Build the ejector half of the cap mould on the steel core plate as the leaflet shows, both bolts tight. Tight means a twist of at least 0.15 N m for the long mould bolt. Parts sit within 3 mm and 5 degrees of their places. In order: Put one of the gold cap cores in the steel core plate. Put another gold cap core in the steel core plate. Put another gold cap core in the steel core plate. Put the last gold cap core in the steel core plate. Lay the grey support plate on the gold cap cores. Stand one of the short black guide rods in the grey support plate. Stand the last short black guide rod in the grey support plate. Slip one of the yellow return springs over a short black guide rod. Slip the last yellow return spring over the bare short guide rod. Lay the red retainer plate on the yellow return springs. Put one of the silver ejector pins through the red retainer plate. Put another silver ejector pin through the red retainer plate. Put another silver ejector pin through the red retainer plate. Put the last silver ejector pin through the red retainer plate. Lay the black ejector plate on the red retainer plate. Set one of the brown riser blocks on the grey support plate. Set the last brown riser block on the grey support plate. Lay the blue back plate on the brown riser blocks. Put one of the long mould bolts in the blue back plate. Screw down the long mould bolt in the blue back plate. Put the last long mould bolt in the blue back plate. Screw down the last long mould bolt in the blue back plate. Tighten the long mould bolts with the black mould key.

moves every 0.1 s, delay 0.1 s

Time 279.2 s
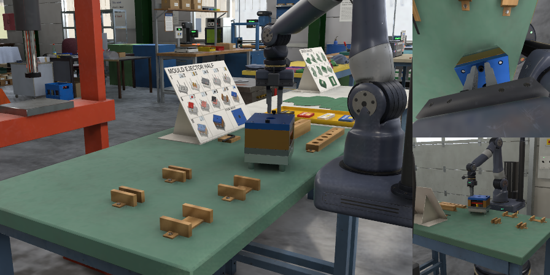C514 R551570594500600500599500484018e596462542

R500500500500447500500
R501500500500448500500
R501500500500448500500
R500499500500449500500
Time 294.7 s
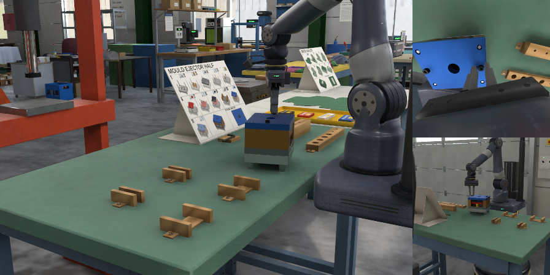C514 R551570594500600499498501600018e596462542

R500500500500447500500
R500499500500448500500
R500499500500448500500
R501500500500448500500
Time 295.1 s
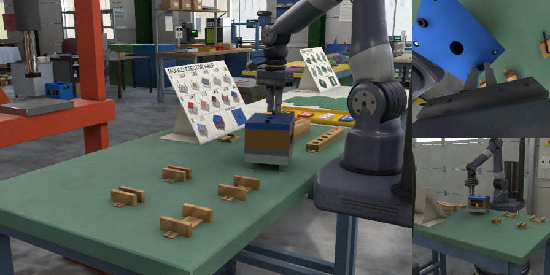C514 R551570595500600500428500569018e596462542

R501500500500448500500
R500500500500448500500
R500500500500448501500
R500500500500451501500
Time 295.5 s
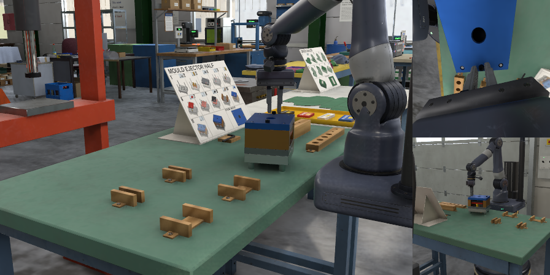C514 R551570594501600500400501498018e595462542

R501499500500469500500
hold
hold
R500500500500500500482
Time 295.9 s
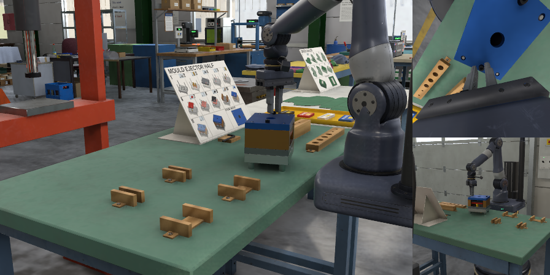C514 R551570594500600500412500453018e596462542

hold
hold
hold
hold
